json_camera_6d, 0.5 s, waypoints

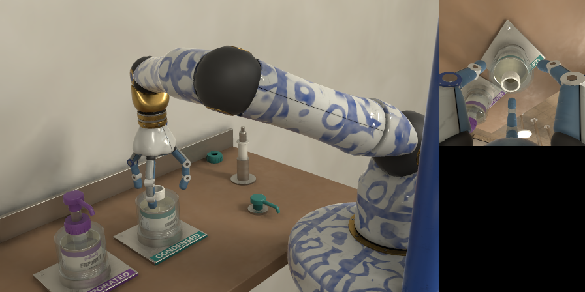R -132 93 1083, 2 93 37, 82 20 -54, 98, tips 0 -57 147, 50 28 146, -49 29 147. Base. Camera 615, -3 -92 -38
{"arm": {"position": [-0.132, 0.093, 1.083], "rotation": [0.570, -0.318, 0.757, 0.821, 0.195, -0.536], "gripper": 0.098, "thumb": [0.000, -0.057, 0.147], "index": [0.050, 0.028, 0.146], "middle": [-0.049, 0.029, 0.147]}, "base": [0.000, 0.000, 0.000]}

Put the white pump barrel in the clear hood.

{"arm": {"position": [-0.079, -0.006, 1.128], "rotation": [-0.017, -0.371, 0.929, 1.000, -0.029, 0.007], "gripper": 0.059, "thumb": [0.000, -0.037, 0.147], "index": [0.030, 0.017, 0.146], "middle": [-0.030, 0.017, 0.147]}, "base": [0.000, 0.000, 0.000]}
